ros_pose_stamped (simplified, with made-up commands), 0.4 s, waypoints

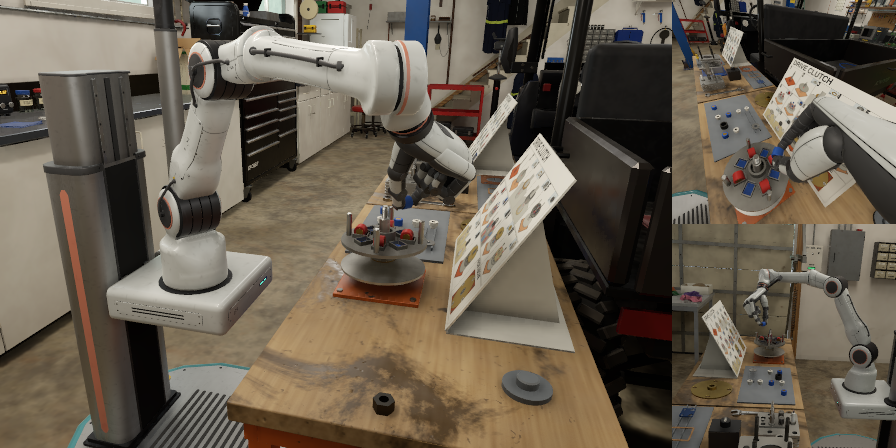R 567 -129 181, -30 39 -87, 75 66 4, 4, tips 21 48 177, 22 82 178, 10 65 89, -15 61 80, -31 59 72. Base. Camera 647 -954 419, -23 91 -33, 97 25 1
pose: {position: {x: 0.5671, y: -0.1286, z: 0.1806}, orientation: {x: -0.394, y: -0.883, z: -0.124, w: 0.222}}
gripper: {position: 0.0036}
thumb: {thumb_x: 0.0210, thumb_y: 0.0485, thumb_z: 0.1765}
index: {index_x: 0.0224, index_y: 0.0823, index_z: 0.1784}
middle: {middle_x: 0.0096, middle_y: 0.0646, middle_z: 0.0890}
ring: {ring_x: -0.0146, ring_y: 0.0606, ring_z: 0.0798}
little: {little_x: -0.0311, little_y: 0.0590, little_z: 0.0723}
base: {forward: 0.0000, left: 0.0000, turn_left: 0.000}

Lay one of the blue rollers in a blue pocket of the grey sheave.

pose: {position: {x: 0.5629, y: -0.1408, z: 0.1294}, orientation: {x: -0.403, y: -0.878, z: -0.120, w: 0.229}}
gripper: {position: 0.0000}
thumb: {thumb_x: 0.0222, thumb_y: 0.0613, thumb_z: 0.1727}
index: {index_x: 0.0244, index_y: 0.0703, index_z: 0.1744}
middle: {middle_x: 0.0096, middle_y: 0.0645, middle_z: 0.0888}
ring: {ring_x: -0.0149, ring_y: 0.0607, ring_z: 0.0797}
little: {little_x: -0.0304, little_y: 0.0586, little_z: 0.0726}
base: {forward: 0.0001, left: 0.0001, turn_left: 0.000}
